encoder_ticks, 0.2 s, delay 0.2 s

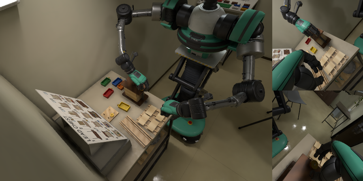R joints 100 54 -113 100 -53 53 109, 434 -137 948, 1 0 -100, -15 99 0, 35, tips 15 22 125, 24 72 126, 6 72 125, -10 41 65, -21 40 58. L joints 59 30 -36 78 85 -97 -69, 527 135 1019, 9 -1 -100, 21 98 0, 13, tips 15 -33 124, 24 -61 125, 7 -61 125, -10 -40 66, -21 -39 60. Torso joints 313. Base. Camera 862 297 1672, -41 -48 -78, -67 74 -9
3185,2658,762,3187,1448,2651,3293,35,15,22,125,24,72,126,6,72,125,-10,41,65,-21,40,58,2719,2386,1636,2936,3019,949,1264,13,15,-33,124,24,-61,125,7,-61,125,-10,-40,66,-21,-39,60,313,0,0,2048

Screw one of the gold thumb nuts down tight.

3135,2519,810,3017,1488,2917,2945,35,15,21,125,24,72,126,6,72,125,-10,40,65,-21,39,60,2714,2385,1634,2931,3017,954,1258,13,15,-33,124,24,-61,125,7,-61,125,-10,-40,66,-21,-39,60,317,0,0,2048
